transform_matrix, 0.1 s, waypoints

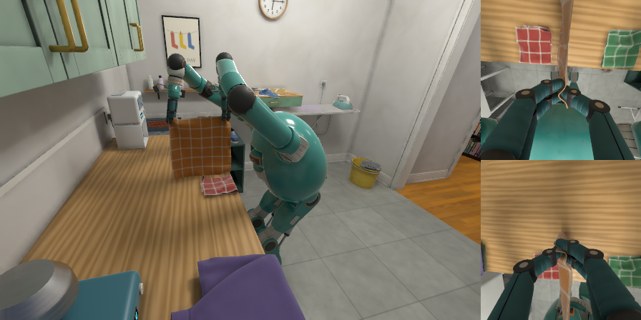R 559 -7 1163, 21 18 -96, -1 -98 -18, 0, tips 0 -4 145, 12 0 147, -12 5 146. L 319 4 1165, 0 5 -100, -4 -100 -5, 0, tips 0 6 146, 12 -3 147, -12 -3 147. Base. Camera 553 959 1433, -28 -85 -44, -95 30 3
right matrix: 0.978 -0.010 0.210 0.559 -0.048 -0.983 0.176 -0.007 0.205 -0.182 -0.962 1.163; gripper: 0.000; thumb: 0.000 -0.004 0.145; index: 0.012 0.000 0.147; middle: -0.012 0.005 0.146
left matrix: 0.999 -0.042 0.000 0.319 -0.042 -0.998 0.051 0.004 -0.003 -0.051 -0.999 1.165; gripper: 0.000; thumb: 0.000 0.006 0.146; index: 0.012 -0.003 0.147; middle: -0.012 -0.003 0.147
base: 0.000 0.000 0.000

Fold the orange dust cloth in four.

right matrix: 0.978 -0.010 0.206 0.557 -0.041 -0.989 0.142 -0.048 0.203 -0.147 -0.968 1.153; thumb: 0.000 0.015 0.134; index: 0.012 -0.014 0.139; middle: -0.012 -0.009 0.139
left matrix: 0.999 -0.044 0.002 0.317 -0.044 -0.999 0.001 -0.037 0.002 -0.001 -1.000 1.155; thumb: 0.000 -0.013 0.135; index: 0.012 0.012 0.139; middle: -0.012 0.013 0.139
